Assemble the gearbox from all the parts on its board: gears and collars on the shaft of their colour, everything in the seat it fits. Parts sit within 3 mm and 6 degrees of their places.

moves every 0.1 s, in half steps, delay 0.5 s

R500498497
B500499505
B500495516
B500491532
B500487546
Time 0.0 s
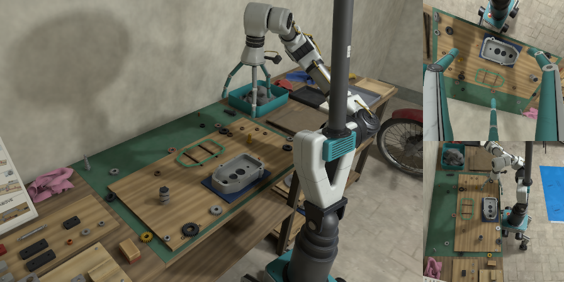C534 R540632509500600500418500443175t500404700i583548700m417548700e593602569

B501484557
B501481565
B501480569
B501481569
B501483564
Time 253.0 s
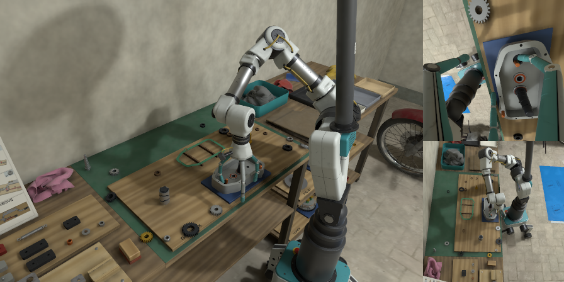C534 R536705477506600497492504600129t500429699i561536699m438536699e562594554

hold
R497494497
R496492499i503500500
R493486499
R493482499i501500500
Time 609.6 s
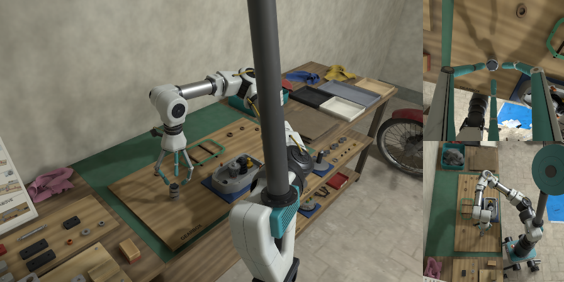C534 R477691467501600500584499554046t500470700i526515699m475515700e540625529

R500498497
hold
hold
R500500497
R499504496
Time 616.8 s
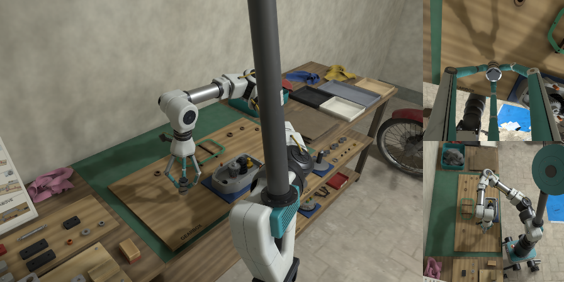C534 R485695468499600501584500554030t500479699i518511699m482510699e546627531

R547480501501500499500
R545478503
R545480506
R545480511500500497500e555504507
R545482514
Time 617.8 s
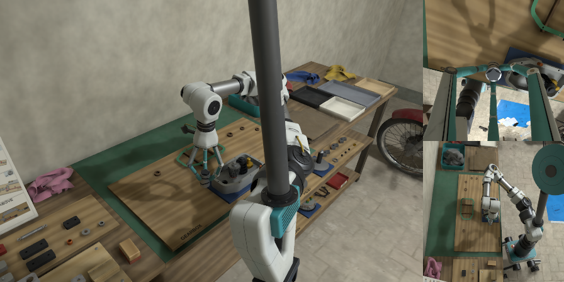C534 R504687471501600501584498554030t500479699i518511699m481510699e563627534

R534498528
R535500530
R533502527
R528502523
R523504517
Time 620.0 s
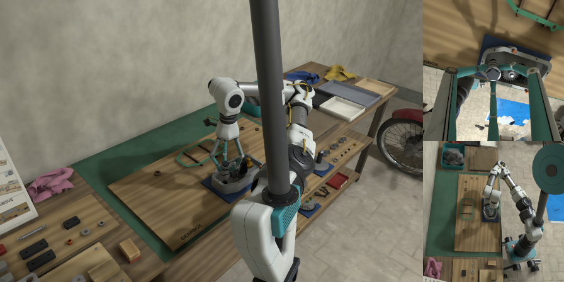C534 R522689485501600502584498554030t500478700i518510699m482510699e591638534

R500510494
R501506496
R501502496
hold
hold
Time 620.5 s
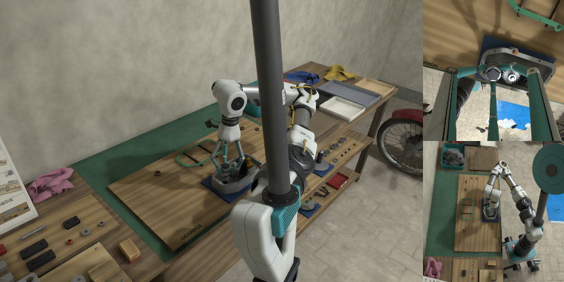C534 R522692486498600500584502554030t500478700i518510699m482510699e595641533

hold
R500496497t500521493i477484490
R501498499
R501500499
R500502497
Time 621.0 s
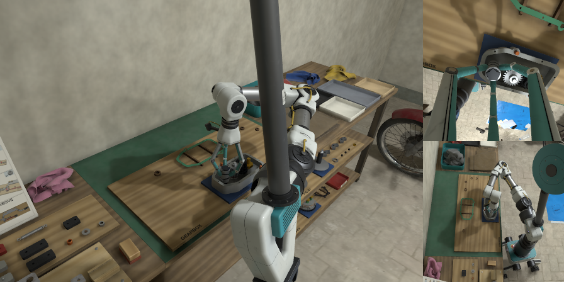C534 R522694485498600500584502554030t500478700i518510699m482510699e596641533

R500502497
hold
R500500497
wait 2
R500498497
hold
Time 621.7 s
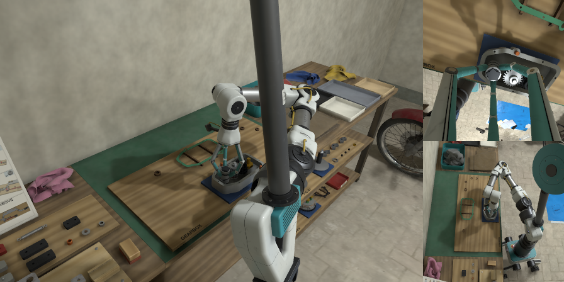C534 R522695485498600500584502554030t500478699i518510699m482510699e596642533

hold
hold
hold
R500498497
hold
R499500496
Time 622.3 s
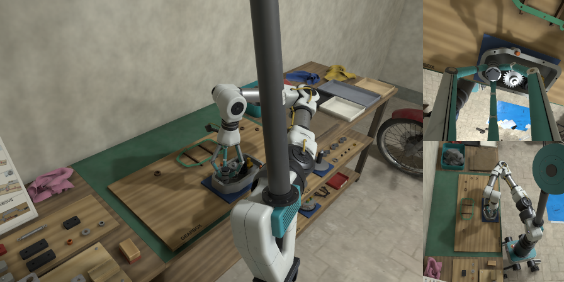C534 R522696485498600500584502554030t500478699i518510699m482510699e596642533

hold
hold
R500498497m525482488
hold
hold
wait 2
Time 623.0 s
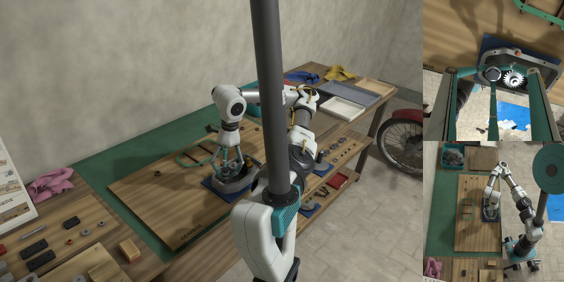C534 R522697485498600500584502554030t500478699i518510699m482510699e596642533

R501498496
hold
R501500496
R500500497
R500500497
R500500497
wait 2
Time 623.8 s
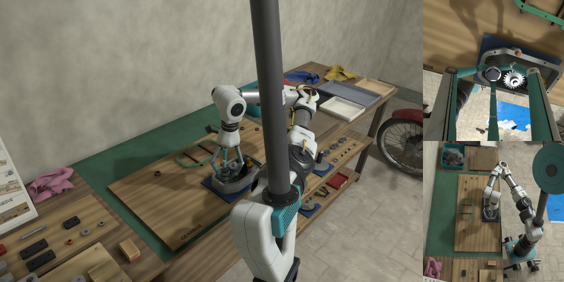C534 R522697485498600500584502554030t500478699i518510699m482510699e596642533

R500500497t500511497i488492496m512490495
Rt500500501i500500501m500500501
Rt500499500i501500500m499500500
Rt500499500i501500500m499500500
Rt500498499i501501499m499501499
Rt500498500i502501500m498501500
Rt500495500i505503500m495503500
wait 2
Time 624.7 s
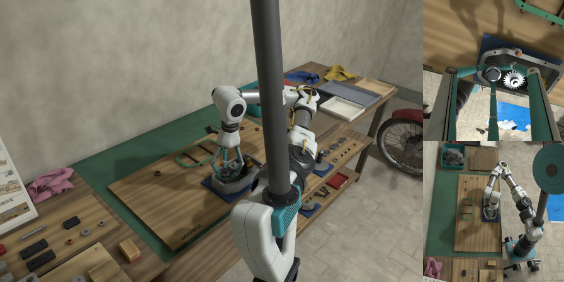C534 R522698485498600500584502554033t500477700i520511700m480511699e596642533

hold
R500490497
R500480497m500501500
R500466497
R500454497e504486499
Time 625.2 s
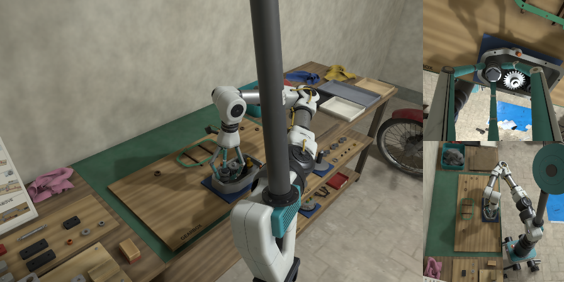C534 R522698485498600500584502554045t500471700i525514699m474514699e596642533

R500450497e501484499
R501452496t500499500i501501500m499500500e500486497
R500462494e501490499
R499470496
R500480497
hold
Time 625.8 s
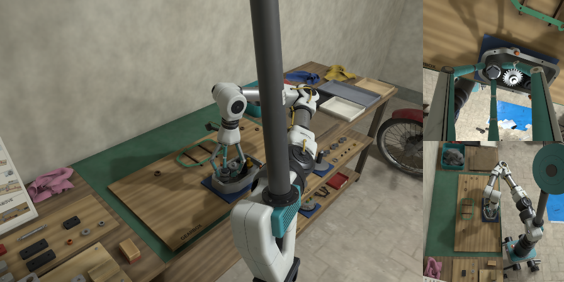C534 R522694485498600500584502554046t500471700i525514699m474515699e596641533

hold
hold
R499496501500504500500t500498500i501501500m499501500
R496494507500510500500t500497500i503501500m498502500
R492490520500516500500t500495500i505503500m495503500
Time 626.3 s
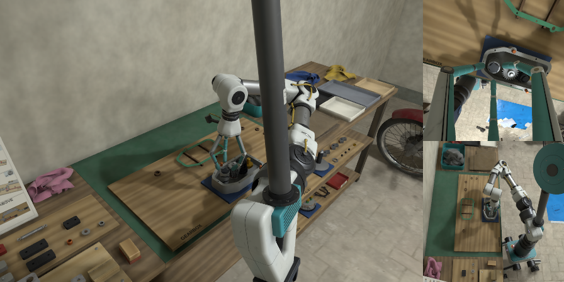C534 R522686485498600500584502554048t500470700i526515699m474515699e594638533

R487488527500524500500t500498500i502501500m498501500
R483484540499532499500t500494500i505503500m494503500
R482480547499540499500t500497500i502501500m497501500
R482480552501544499500t500493500i507504500m493504500
R480482554501546499500t500498500i503502500m498501500
R479486552501546499500t500493500i506504500m494504500
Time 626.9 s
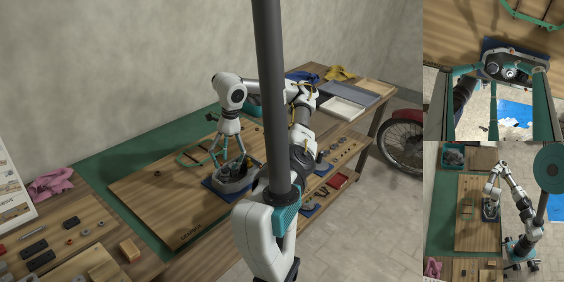C534 R521685486498600500586502552052t500467700i528516699m472516699e594638533

R479492552501546499500t500497500i502501500m498501500
R480498551500544500500t500493500i506504500m494504500
R482502550503544500500t500498500i503501500m498501500
R482504550503546500500t500493500i506504500m494504500
R480506548501546499500t500498500i502501500m498501500
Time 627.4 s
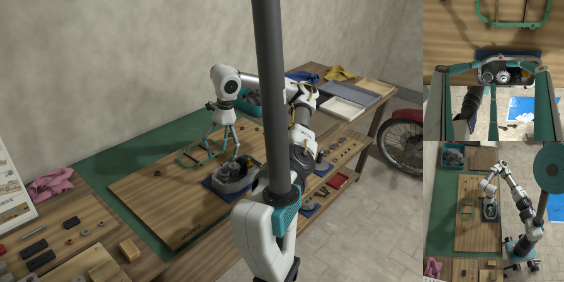C534 R518682496499600499596502528068t500459700i535520699m465520699e595638533

R479506550500546500500t500493500i506504500m494504500
R480504548500546500500t500498500i503501500m497501500
R480504548501544501500t500493500i506504500m493504500
R479506547501544499500t500498500i502501500m498501500
R479518550501542499500t500493500i506503500m494504500e497498503
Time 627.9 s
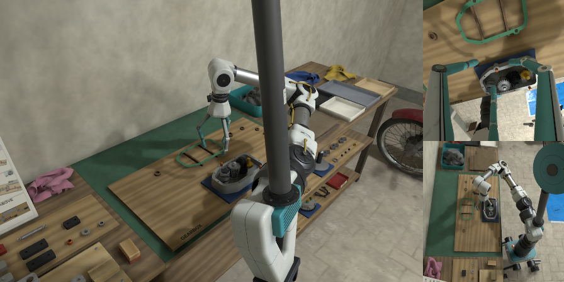C534 R513682509499600500600501491084t500451700i542524699m458524699e594639533

R480530551501540499500t500497500i503501500m498501500
R483548551501536501500t500493500i507504500m494504500
R485562547501532501500t500498500i502502500m498501500
R484568538501526501500t500493500i506504500m494504500
R487564530503520500500t500497500i502501500m497502500
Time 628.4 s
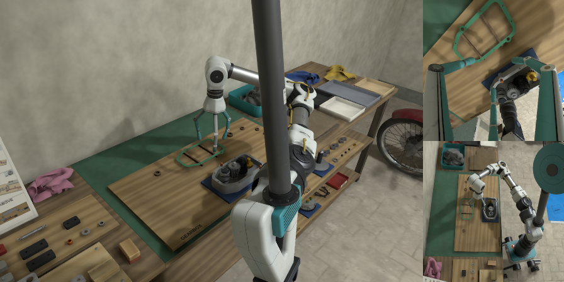C534 R509683520500600499591500459100t500443700i549528699m451528699e592639534

R490550521501516499500t500493500i506503500m493504500
R493538516500512500500t500490500i510505500m490505500
R494526508500508500500t500485500i514508500m487507500
R497518506501506501500t500484500i514508500m486508500
R497510503t500484500i514508500m486508500
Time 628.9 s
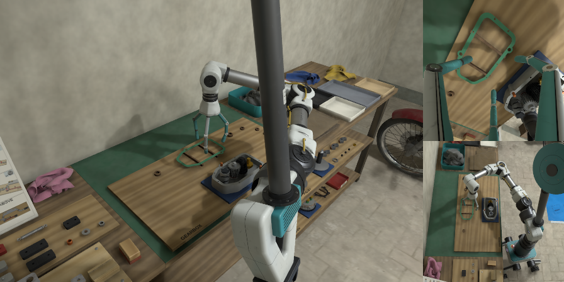C534 R505693530500600499579499438113t500437700i555532699m446531699e592641534

R499506501t500488500i511507500m489507500
hold
Rm498501500
hold
hold
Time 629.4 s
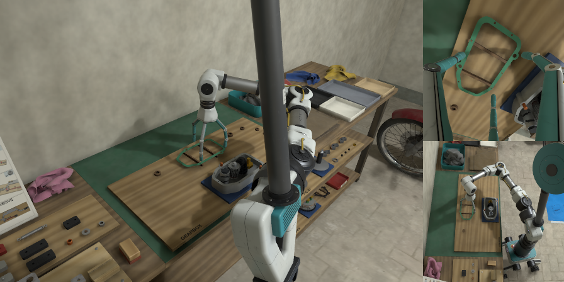C534 R503703535501600499572499430154t500416700i572541700m428541700e591643534

R500500497
R500502497500502500500
R501506499
R501510499
R501512499
R501514499
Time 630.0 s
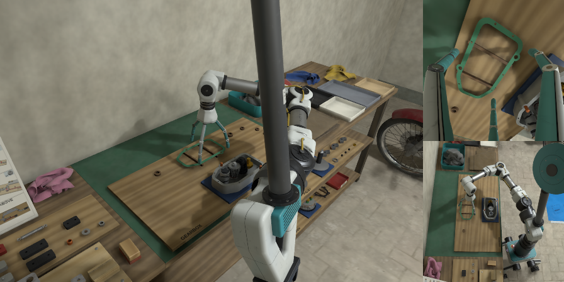C534 R503704535500600500571500430175t500404700i583548700m417548699e591643534

R501512496
R501512496
R501512496
R501512496
R501510496
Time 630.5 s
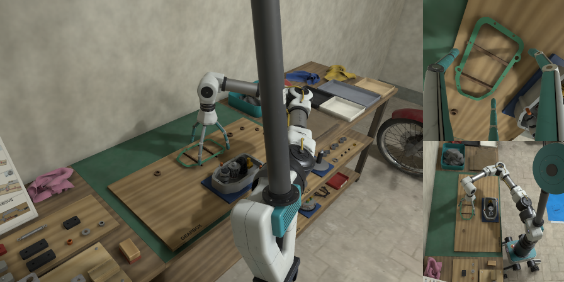C534 R503706536500600500570500429175t500404700i583548700m417548699e592644534

R501506496
hold
hold
R500498497
hold
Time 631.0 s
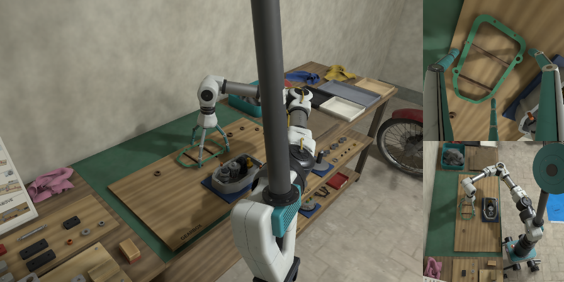C534 R503709535500600500571499429175t500404700i583548700m417548699e592645534

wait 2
R499496499
hold
Rt500502500i498498500m502499500
R500496497t500504500i496497500m504498500
Ri496498500m504498500
Rt500504500i496498500m504498500
Rt500504500i496498500m504498500
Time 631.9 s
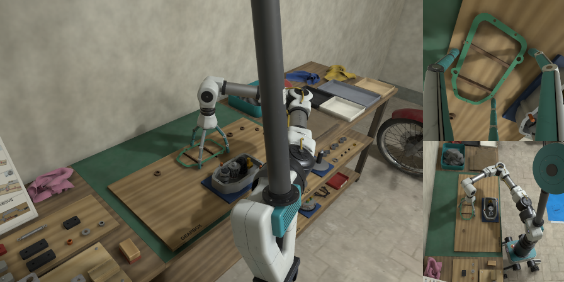C534 R503710535500600500570500429175t500404700i583548700m417548699e592645534

Rt500504500i497498500m504498500
Rt500503500i497498500m504498500
Rt500499500i496498500m499500500
Rt500502501i498499501m502498501
Rt500508502i495496502m509494503
Rt500511502i492494503m512492503
Ri491494502m509493502
Ri493493502
Ri495493501m505492501
Rt500509502i496493501
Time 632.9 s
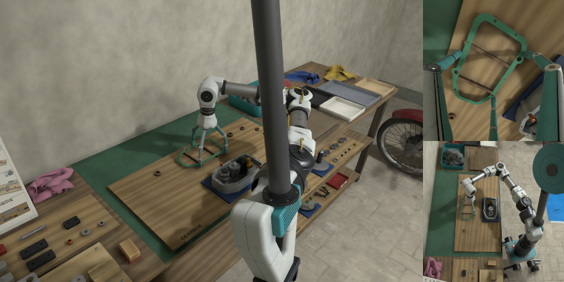C534 R503710535500600500570500429161t500411700i573543700m425544700e592645534

Ri497493501m504491501
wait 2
R500496497
R501494499i498493501m503492501
R501490499
R500486497
R500484497
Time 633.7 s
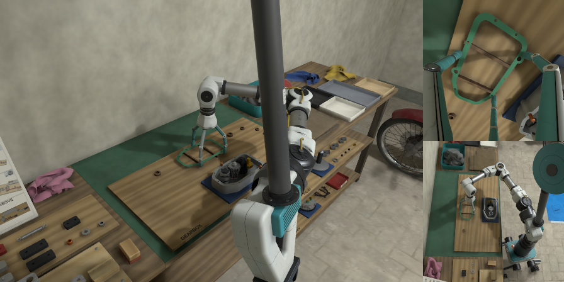C534 R503710535500600500570500429155t500412700i571542701m429542700e592645534

R500484497
R500486497
R500486497e500492500
R501488496
hold
R501494496
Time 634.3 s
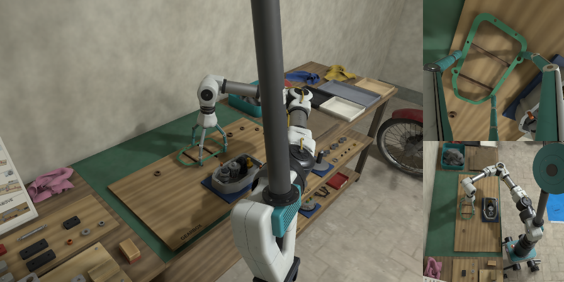C534 R503709535500600500570500429156t500412699i571541701m429542700e592645534

hold
hold
R501492496
R503486494
R507476490
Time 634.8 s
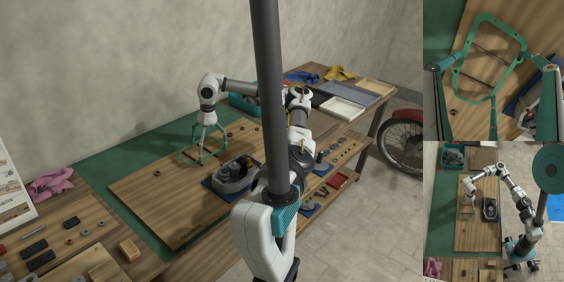C534 R503707535500600500570500429156t500412699i571541701m429542700e592643534

R510468487
R516460484
R518454482
R520448480
R521448479t500511503i499493501m503492502
R521448479
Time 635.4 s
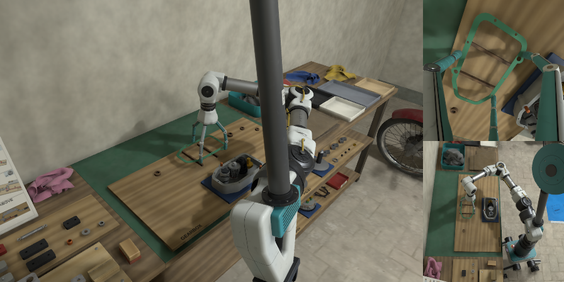C534 R503704534500600500571500429156t500412699i571541701m429542700e592643534

R523450480
R525456477
R527462473
R528468469
R530474467
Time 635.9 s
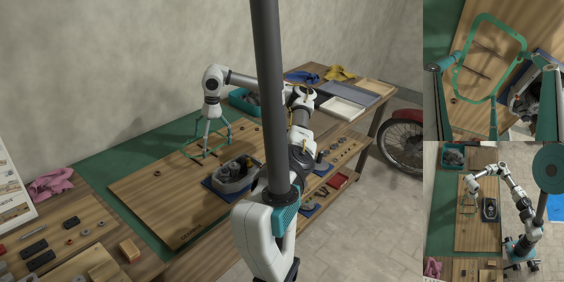C534 R507696531500600500571500429156t500412700i571541701m428542700e594642534

R531480463
R534486460
R538492459
R540496460
R540496458
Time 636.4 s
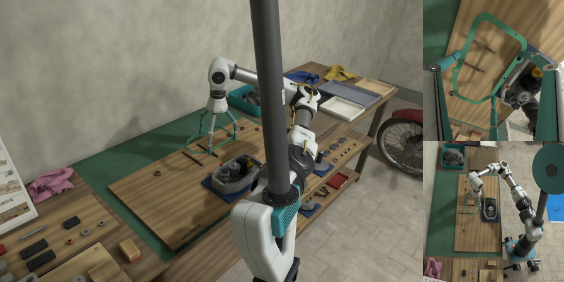C534 R513687526500600500570500429156t500411700i572541701m428542701e597641533

R538496456
R538494456
R538492456
R540494458
R540496458
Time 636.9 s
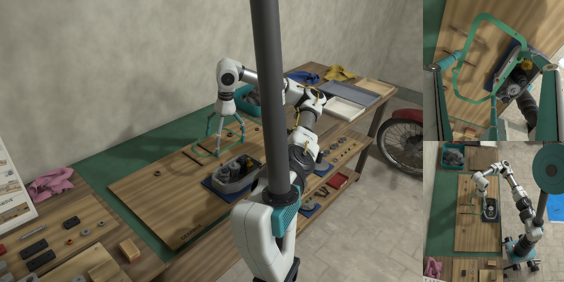C534 R520685518500600500570500429156t500411700i572541701m428542701e602643531

R540496458
R541496456
R540496458
R540500460
R532506465
